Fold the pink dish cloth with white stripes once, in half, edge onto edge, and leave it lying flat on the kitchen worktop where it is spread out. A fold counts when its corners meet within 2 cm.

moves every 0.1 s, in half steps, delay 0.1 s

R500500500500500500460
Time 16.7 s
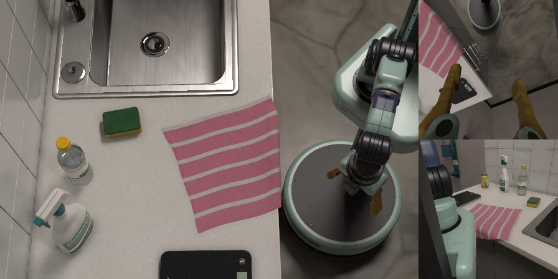C566 R560847372500600500571500430100e574792421

R490510522500508500460
R476524555501518498460
R467534582501528498500
R461540592501532498500
R460544596503532499460
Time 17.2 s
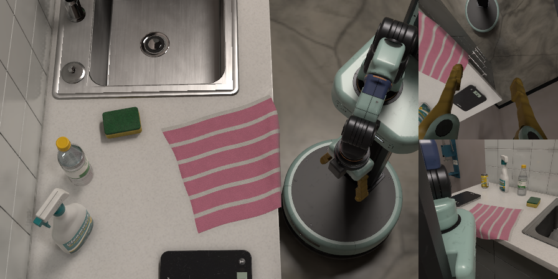C566 R553854387502600499558498418071e575788432

R461544594503532499460
R461544592503532499468
R461546592504532499500
R461548594505534498500
R459548594505534498500
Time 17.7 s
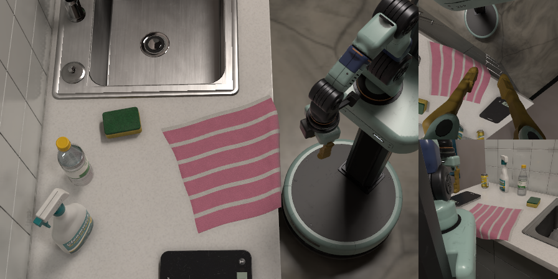C566 R544865409504600499534497406029e576786441

R459550592504532499500
R462552591504532499500
R462552591504532499500
R460554590504532499500
R461558588504532499500
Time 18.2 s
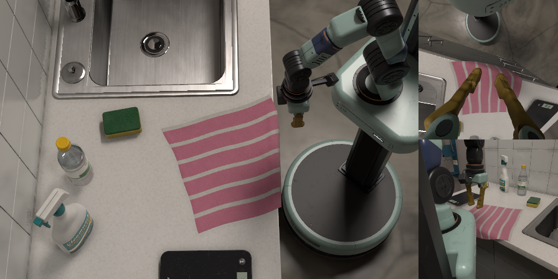C566 R532881435507600498500497400028e565788443

R461560586504534499500
R464564585504534499500
R465568581504532499500
R469568572504530499500
R473564558504526501500
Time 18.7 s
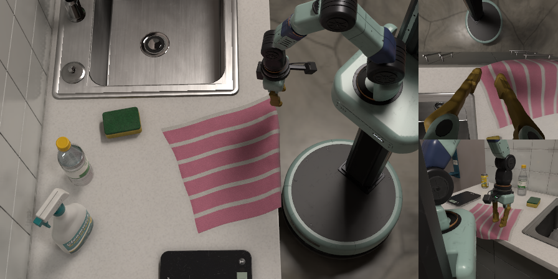C566 R523898456509599496470499404028e547798453

R483546536504516501500
R492520516504508501500
hold
hold
R500502500
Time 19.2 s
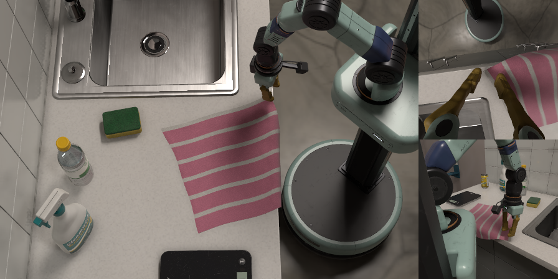C566 R521904461508600496463500407028e543803457

R499514504
R497528508501500503500
R496534505501502503500
R499534504501502503500
R499532502
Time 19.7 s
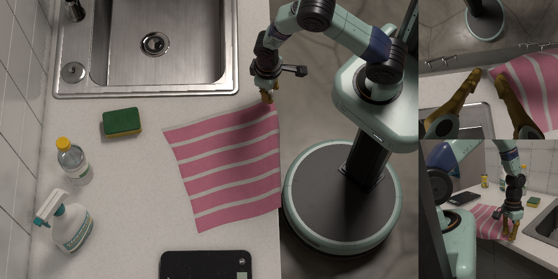C566 R521911462507600497462500407028e540807458

R500526500
R500514500
hold
hold
hold
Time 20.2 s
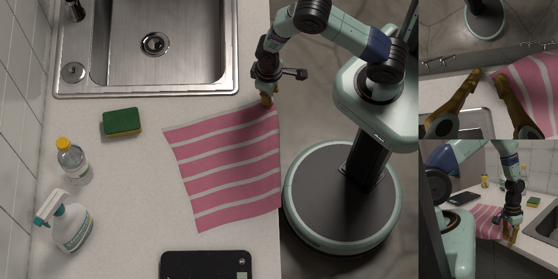C566 R521914462506600497462499407028e538809458

R497508497501500498472
R496508492
R495508490
R494508487
R494510487
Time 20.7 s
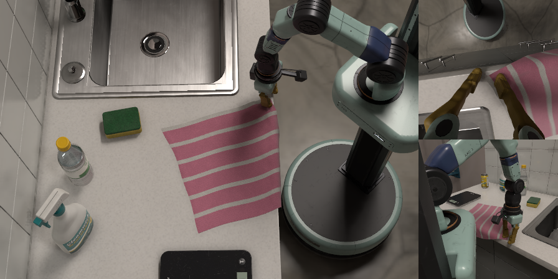C566 R520914461506600497462499407024e538809458

R495508490
hold
hold
hold
R489484494
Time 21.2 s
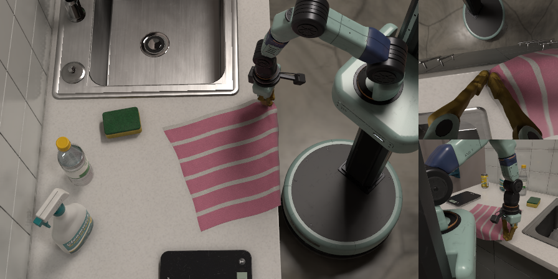C566 R519914460506600497462500407001e537810456

R477462488
R461446484
R451440483
R441442481
R433448481
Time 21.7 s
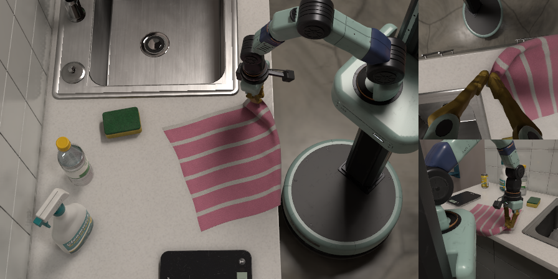C566 R509901455507600498462500407001e540806452

R426458481
R423468479499502502500
R426478481498508506500
R435484481499516510500
R442490484499524515500
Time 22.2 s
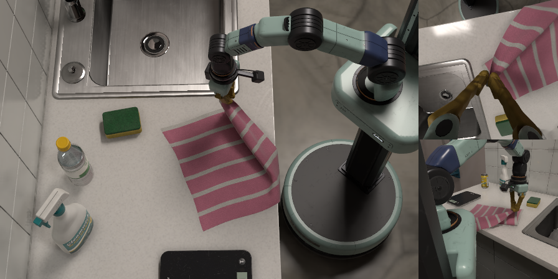C566 R490893450504600497457499410001e534813449

R448494484498528518500
R450496485497532520500
R451498487497532520500
R451500487497532520500
R452502485497530520500
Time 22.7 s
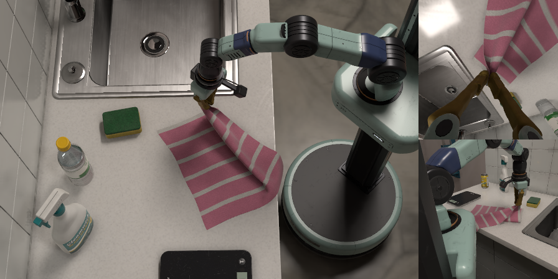C566 R477892446486599497434488426001e532816447

R452504485497530520500
R456504487498530518500
R472502490500518513500
R489500496500506506500
hold
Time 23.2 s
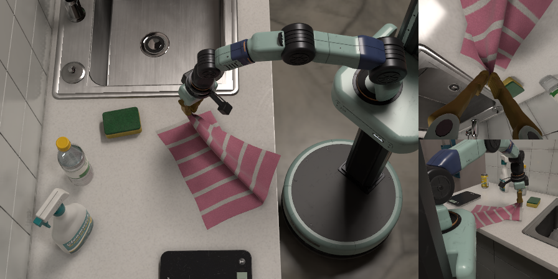C566 R468893443474596499423479440001e531819445

hold
hold
R483506494494512506500
R466512488489524513500
R460516486488528515500
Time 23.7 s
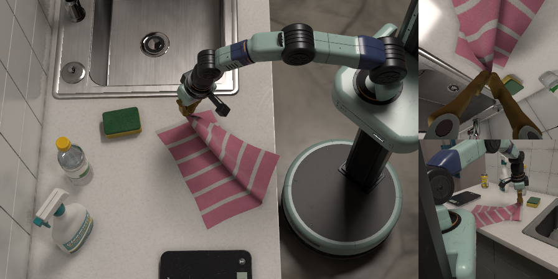C566 R465894443470595498421474445001e531819445

R460518486488528517500
R460518488486528516500
R462520489486528516500
R464522487486528516500
R466526488485528518500
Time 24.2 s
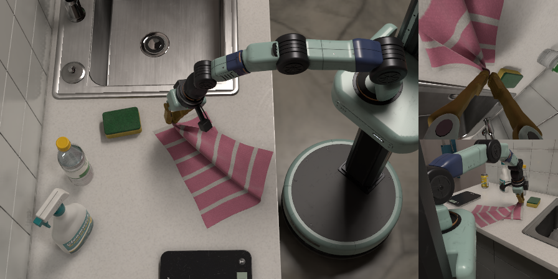C566 R454900439455589496414456474001e528829443

R469528491485528518500
R474532491483526517500
R475534491481524517500
R479532493482522515500
R489520496488514509500
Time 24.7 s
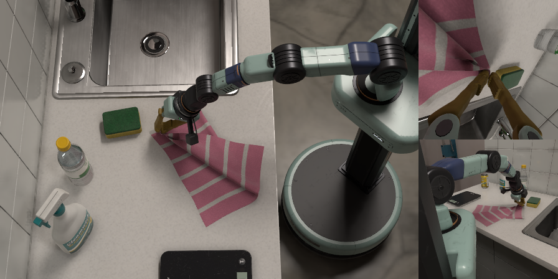C566 R447908437442581495419442502001e527837443

hold
hold
hold
R497500501501500503500
R484498503504496512500
R471498503508492520500
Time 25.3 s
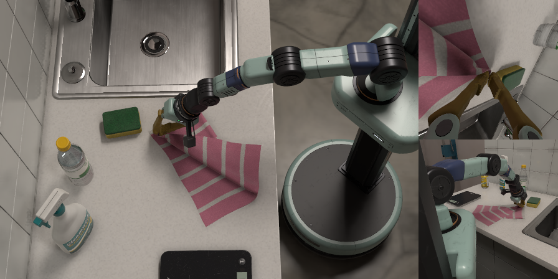C566 R446909436439579496421439504001e527838442

R478498503505494517500
hold
hold
hold
R500500500500500500531
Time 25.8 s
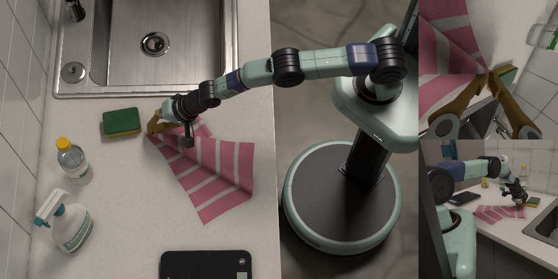C566 R443908437432574495426432499001e527840443

hold
hold
hold
hold
hold
hold
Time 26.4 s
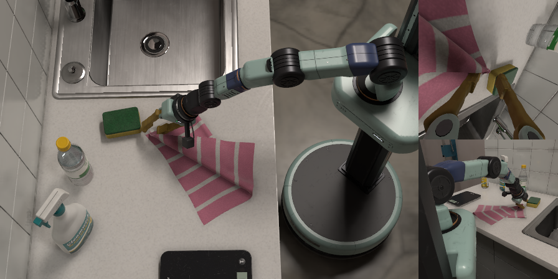C566 R443908437433574495426432499032e527840443

R490500499500500511500
R477498500500500525500
R471496498498500531500
R473496499498500529500
R481500500498500523500
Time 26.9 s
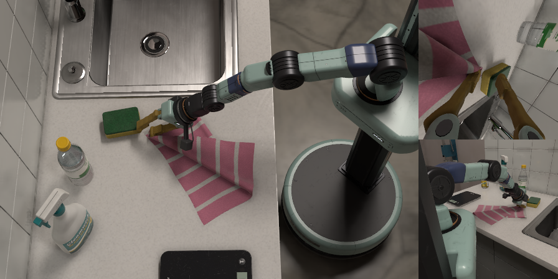C566 R438908437420559495441420500032e527844443

R492504499499500515500
R498504499
hold
R500490500501500492500
R500470500502500482500
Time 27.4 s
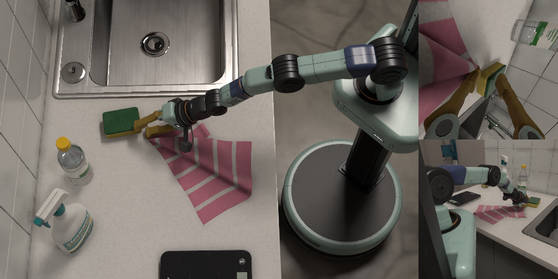C566 R437907437417556494444417500032e527846443

R520452498507496475500
R549446494512488472500
R571452491516484472500
R582464490517482470500
R586478490516480467500
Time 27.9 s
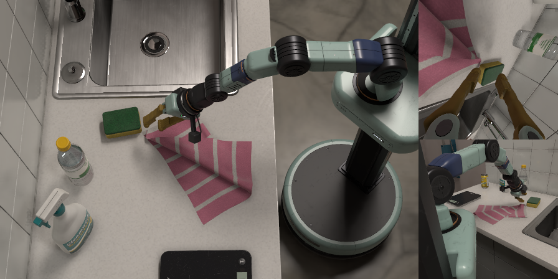C566 R450895435434574494427434485032e530822442

R587488488515480469500
R589494489513480469500
R589498489511478468500
R589502487509476469500
R589508487507476468500
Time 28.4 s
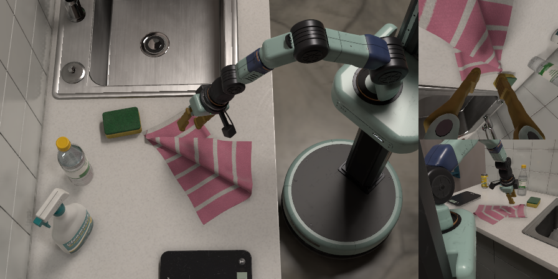C566 R473893432457590493417458463032e538808441

R589512489507476468500
R589516489507476467500
R591520489509478467500
R589526489511478468500
R584532491511478470500
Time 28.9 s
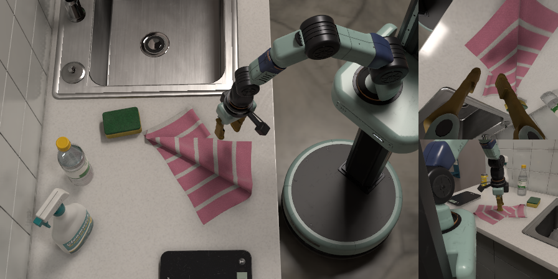C566 R495897430482598494418482445032e541804440

R579538492512480470500
R555530494510486478500
R524512498
R504502501
hold
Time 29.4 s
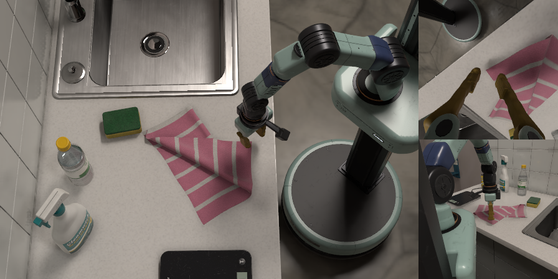C566 R508903428500600501424500435032e541806436

R499500502498500499496
R499512502498498499500
R497528503500494500500
R495538502500492500500
R495540502500492500500
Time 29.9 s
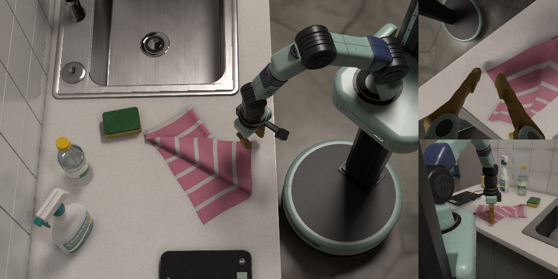C566 R508907429500600500426500433028e539808436

R497534501500494500500
R500528500
R500518500
hold
hold
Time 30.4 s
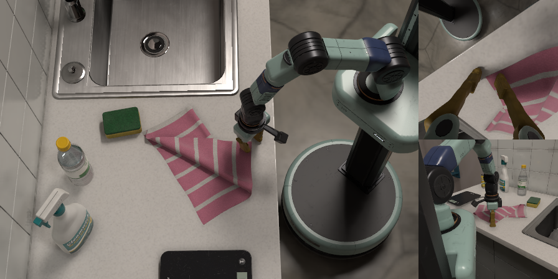C566 R508914429500600499428499430028e535813436

R497508497503500499472
R494510494
R492510493
R491510490501500498500
R489512490
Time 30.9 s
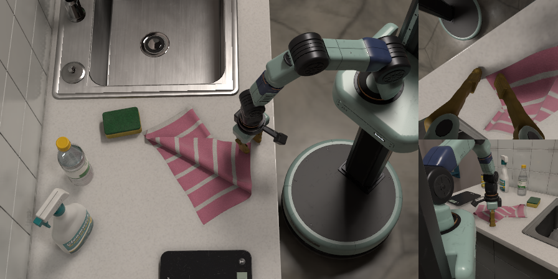C566 R506914428499600500428499430017e535814435

R492510493
hold
hold
hold
R496494499
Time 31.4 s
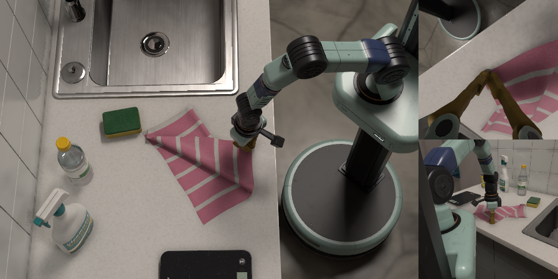C566 R505914427500600500428500430000e535815434

R494484498
R489472496
R487468495
R491478497
hold
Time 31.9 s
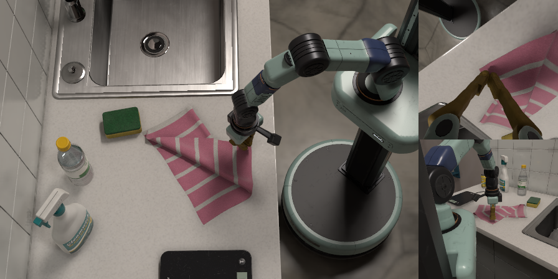C566 R503908426500600500428500430000e536812435

hold
hold
R507500505500500500529
R513500511
R516504514500504500500
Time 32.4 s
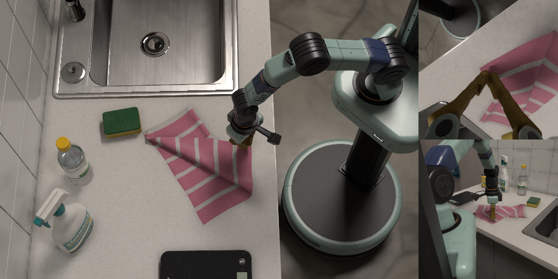C566 R504908427500600500428500430000e537811435

R515510512500508500500
R510516508
R505522504
R501524503
R502524501
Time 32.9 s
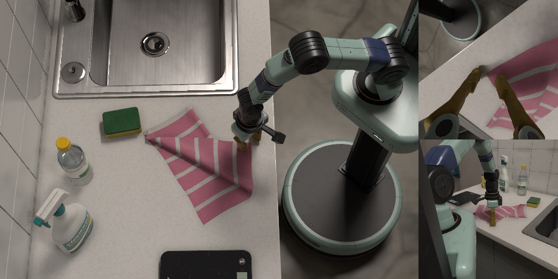C566 R506913429500600500426500433029e536813436

R500516500
hold
hold
R500500500
R500492500
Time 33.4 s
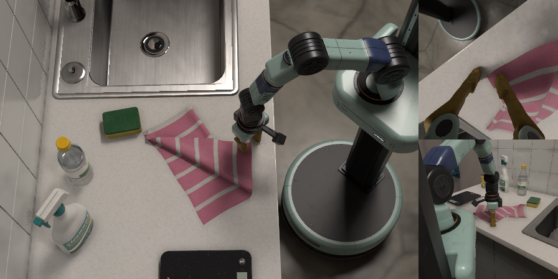C566 R506914429499600499426499433029e535813436

R497492497
R496496494500496500500
R498508495
R499516497
R500514500
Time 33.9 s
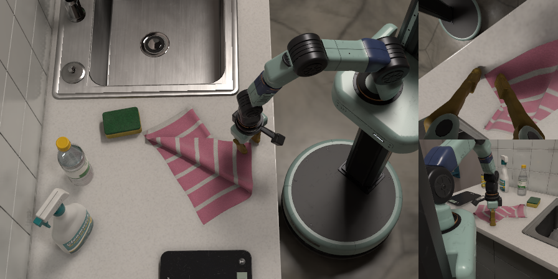C566 R506914428500600500427500431029e535814435

hold
hold
R497510497501500496471
R494510494
R490510492503500499500
